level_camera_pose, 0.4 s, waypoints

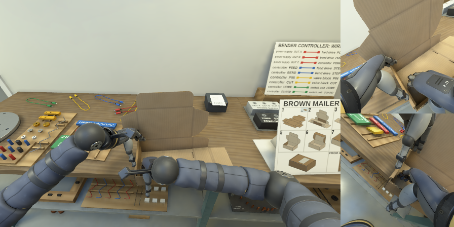R -91 553 313, -20 98 -9, -23 4 97, 92, tips 15 -7 124, 21 101 125, 4 101 125, -13 101 121, -27 99 105. L -123 472 386, 31 95 0, -13 4 -99, 96, tips 15 12 123, 21 -103 125, 4 -106 125, -12 -107 121, -28 -104 102. Base. Camera 1456, 0 61 79, 100 0 0
R477638328480598491477504597092t500500500i500500500m500500500r500500500l500500500 L469618347531595500487504401096t500500500i500500500m500500500r500500500l500500500 B500500500

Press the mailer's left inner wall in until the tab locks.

R477639328480597490477505597091i501500500m498497500l500501499 L469618346531595499487504401096t500499501i500498500r500499500l500499500
